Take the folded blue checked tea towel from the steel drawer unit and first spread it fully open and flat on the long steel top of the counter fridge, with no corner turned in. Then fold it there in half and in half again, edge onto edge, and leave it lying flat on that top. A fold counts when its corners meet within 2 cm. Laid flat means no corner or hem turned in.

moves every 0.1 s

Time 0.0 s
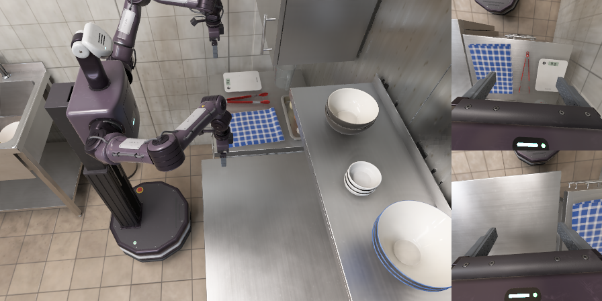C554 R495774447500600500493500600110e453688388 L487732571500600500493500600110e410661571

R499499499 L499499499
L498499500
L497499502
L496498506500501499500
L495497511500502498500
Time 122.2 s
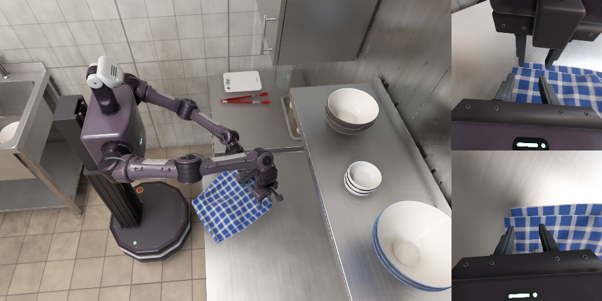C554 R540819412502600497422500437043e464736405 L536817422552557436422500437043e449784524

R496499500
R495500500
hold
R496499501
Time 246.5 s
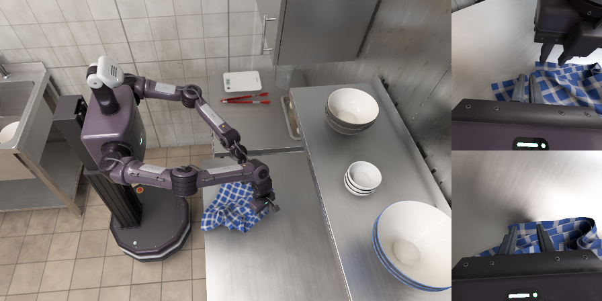C554 R538825400509599490423500437034e461736392 L540819422552557436423499436014e457762524

R498503501 L502496506501483500527
R498503501 L501498507501484499500
R498503501 L501500510500486499500
R498505501 L502505516500491499500
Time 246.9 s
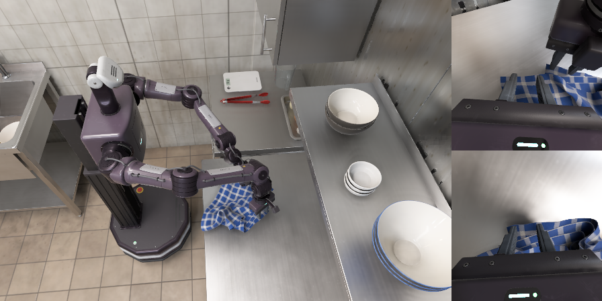C554 R538827400509599490423500436034e461737392 L541818424564557449438500422034e457763524

R498507501 L503509521500496500500
L501507515
L499502505500500500500
R498501500
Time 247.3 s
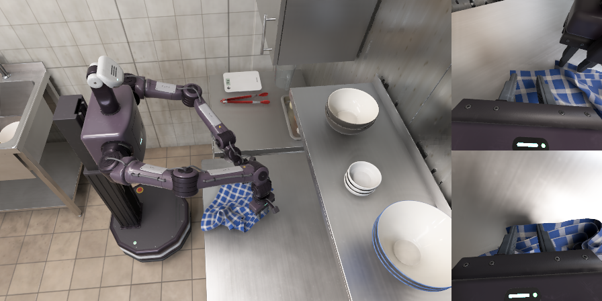C554 R538828400509599490423500436034e461738393 L542821430566557452441500419034e457764528

hold
hold
hold
R498501500499500500490
R498501500499500500490
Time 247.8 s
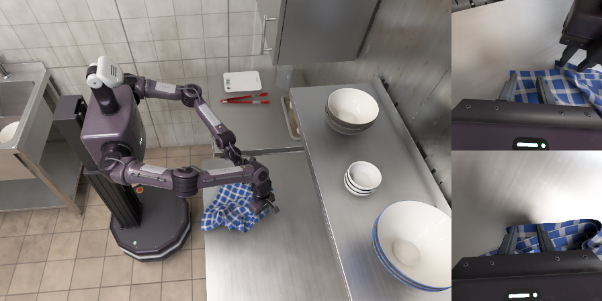C554 R538828400509599489423500436034e461738393 L542821430566557452441500419034e457764528

R498501500500500500490
hold
hold
R498501501500500500490
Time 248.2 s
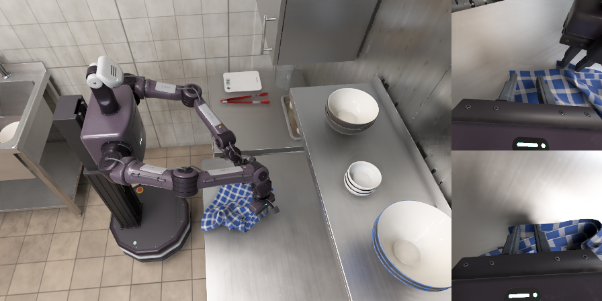C554 R538828400509599490423500436018e461738393 L542821430566557452441500419034e457764528

R498501501500500500490
R498501501500500500492
R497501500499500500492
hold
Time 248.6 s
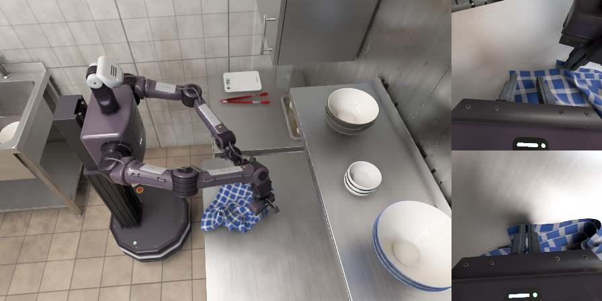C554 R538828400509599489423500436005e461738393 L542821430566557452441500419034e457764528

R498501500500500500495
hold
hold
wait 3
R498492501500500500510 L506501497500495500504
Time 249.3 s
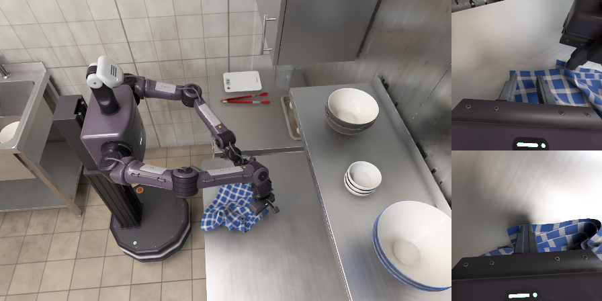C554 R538828400509599490423500436000e461738393 L542821430566557452441500419034e457764528

R498485501500500501520 L512502493501491501500
R497488499502500502500 L508501492501494501500
R496495499504500503538 L504500496
R497499500504500504500 L502501500500499500500
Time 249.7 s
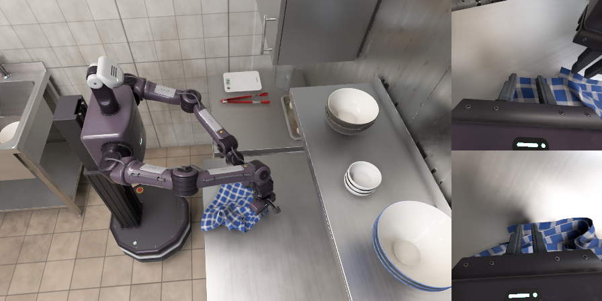C554 R538825399507599492423500436016e461737393 L546822427569559458448500415035e456765519

R497501501504500503518 L501502501
R497504501503500502500 L501506501
R497508500 L499509500
R497509500 L498509499
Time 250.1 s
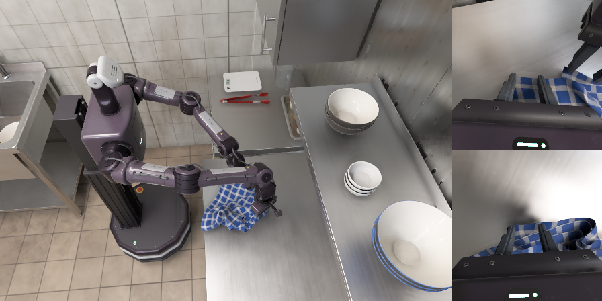C554 R538827400502600497423500436041e462740396 L547825426570559459449500414038e455766517

R497508500 L499508501
R497504501
hold
R498503500
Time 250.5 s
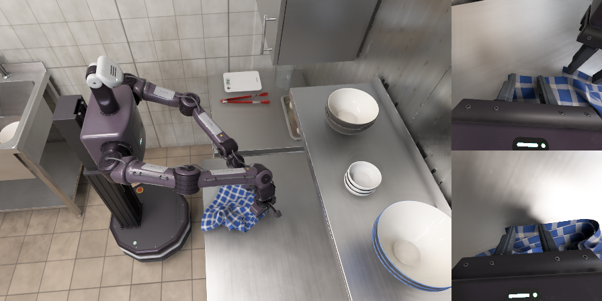C554 R538828400502600497423500436041e463741396 L547826426570558458449500414038e455767516

hold
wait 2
L499504502
hold
hold
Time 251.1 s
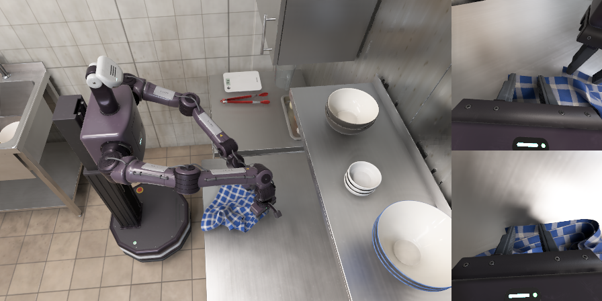C554 R538828400502600497423500436041e463741397 L547826426570558458449500414038e455767516

R498503500500500500495 L499504502501500501495
hold
hold
hold
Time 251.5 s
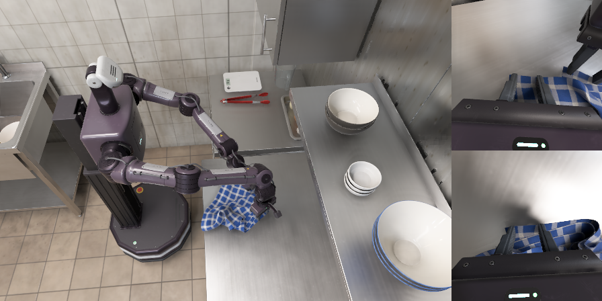C554 R538828399502600497423500436040e463741397 L547826426570558458449500414033e455767516

hold
R499503501
hold
hold
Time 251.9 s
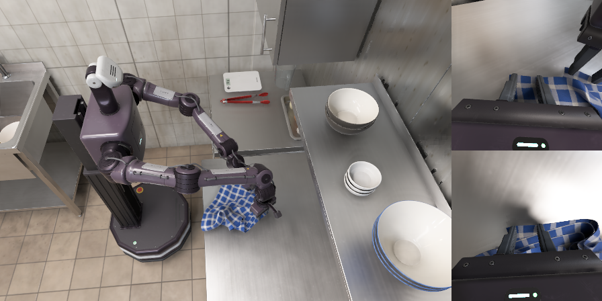C554 R537829399502600497423499436036e463742397 L547826426570558458449500414033e455767516

R499503501500500499495 L498504502500500501496
hold
hold
hold
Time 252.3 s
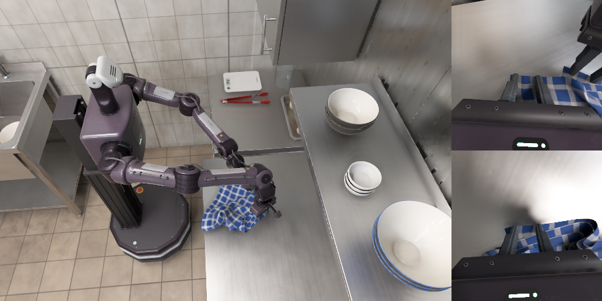C554 R537829399502600497423500437032e463741397 L547826426570558458449500414029e455767516

hold
hold
R499503501501500500495 L499504502501500501496
hold
hold
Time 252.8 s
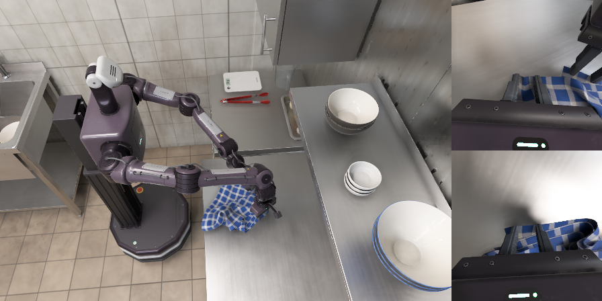C554 R537829399502600497423500437032e463742397 L547826426570558458449500414025e455767516

hold
hold
R499503502
R499503502500500499495 L498504502501500501495
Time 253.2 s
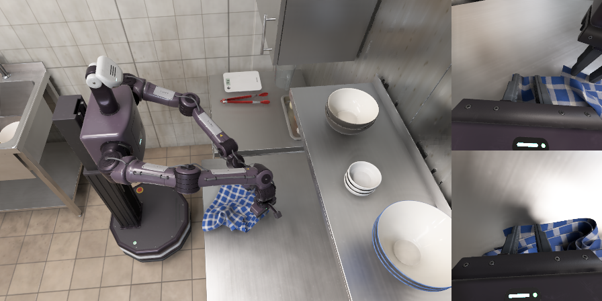C554 R537829399502600497423500437022e463742397 L547826426570558458449500414025e455767516

hold
hold
hold
hold
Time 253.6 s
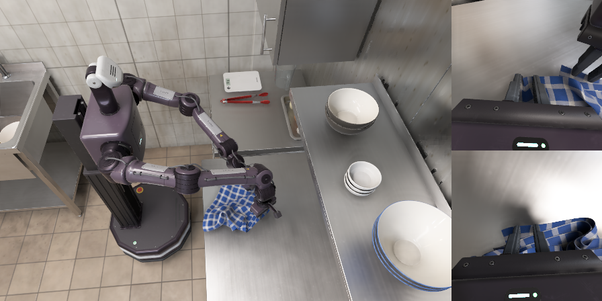C554 R538828399502600497423500437022e463742397 L547826426570558458449500414020e455767516

hold
R498503501500500500495 L499504502500501501496
hold
hold
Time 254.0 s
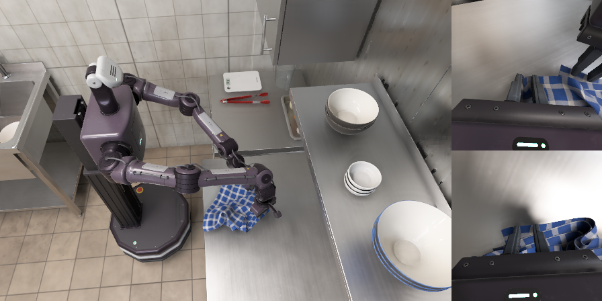C554 R537829399502600497423499437022e463742397 L547826426570558457448500415016e455767516

hold
hold
hold
R499503501500500499495 L499504502501500501496
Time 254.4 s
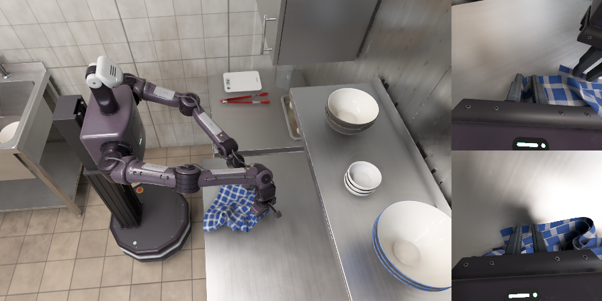C554 R537829399502600497423499437017e463742397 L547826426570558458448500415016e455767516

hold
hold
hold
hold
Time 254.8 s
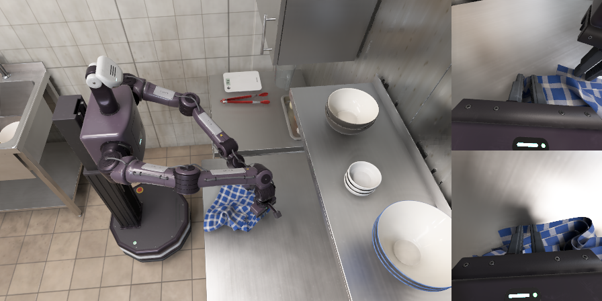C554 R537828399502600497423500437012e463741397 L547826426570558458448500415013e455767516

hold
R499503501500499500494 L499504502501500500494
R499503501500499500494 L499504502501500500494
R498503501500500500494 L498504502500500501495
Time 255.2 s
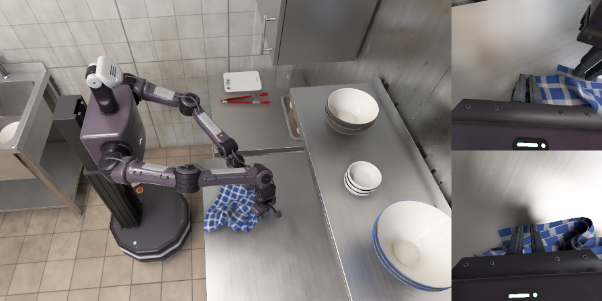C554 R538829399502600497423500436012e463742397 L547826426570558458448500415004e455767516

hold
hold
R499503502500500499495
hold
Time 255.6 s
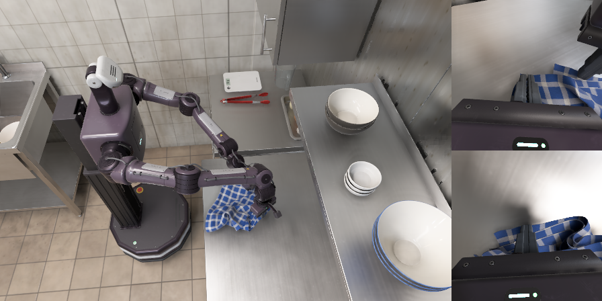C554 R538828399502600497423500436000e463741397 L547826426570557458448500414002e455767516

hold
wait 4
L493487505
L486470510
R498503501500500500500 L482460514499500498500
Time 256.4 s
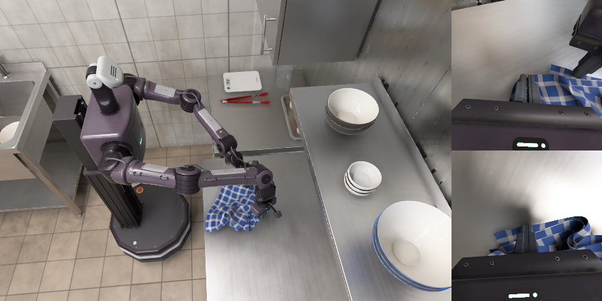C554 R538828399502600497423500436000e463741397 L545820428570558458448500414002e456764522

L476462517498500495500
R497503501 L471465520497500493500
L467468522496500492500
R497502501 L468471521496500492500
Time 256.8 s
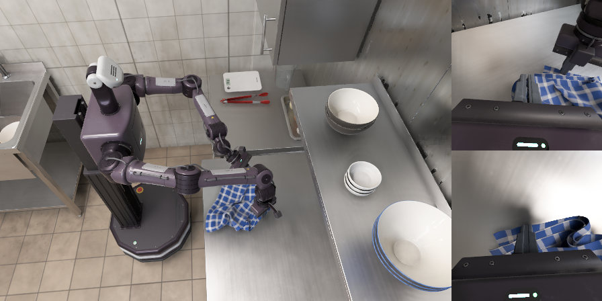C554 R538828399502600497423500436000e463741397 L532805437575549456448501414002e456759541

R497499501 L472474519496500494500
R498490500 L482483512497500496500
R498481500500499500520 L492492505
R499485502499496500500
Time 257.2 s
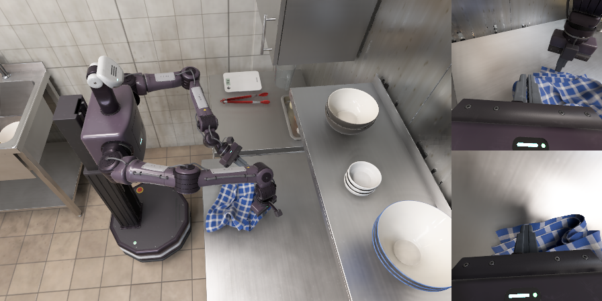C554 R538824399502600497423500436000e462739396 L525798442578543454448501414002e454757551

R501495504499492500540 L498498501
R502500505499490499500
R501500505498490499540
R501500504498490500535
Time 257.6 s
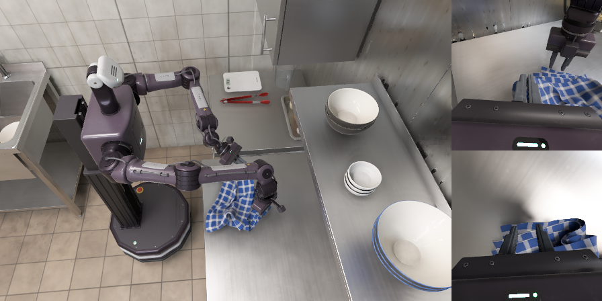C554 R539824401503600495433499426039e463738399 L524798442578543454448501414002e454757551

R501501505498491500523
R499506504499494500500
R498511502500497500500
R497512501 L499499501
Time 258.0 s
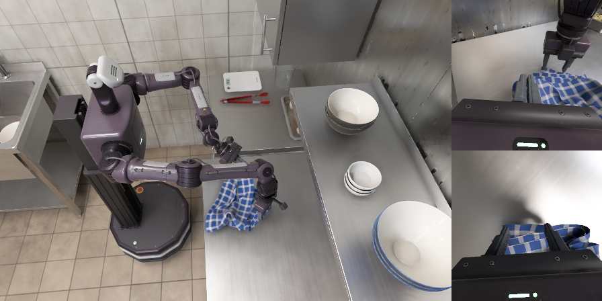C554 R540827402503600494441497420062e464740402 L524798442578543454448501414002e454757551

R497510500
R497505500
hold
R497503500499500500500
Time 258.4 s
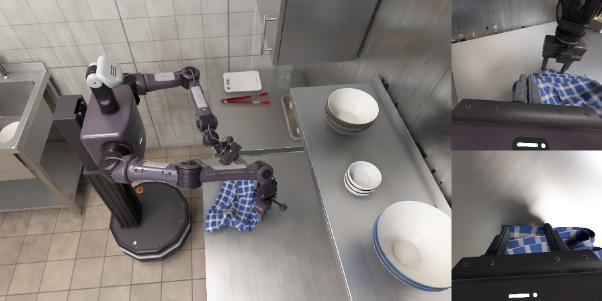C554 R541828402504600495441498420062e464742401 L524798442578543454448501414002e454757551

hold
hold
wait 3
L500500499
hold
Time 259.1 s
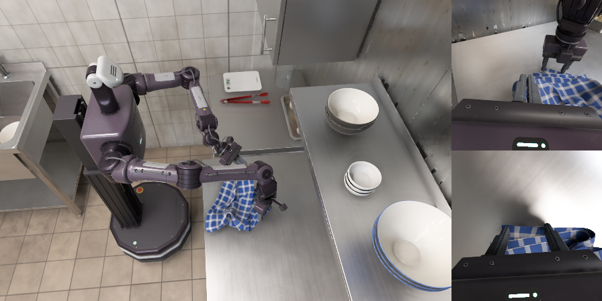C554 R541828402504600495441498419062e464741401 L524798442578543454448501414002e454757551

hold
L499499501
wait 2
R496504500
R496504500499500501493
hold
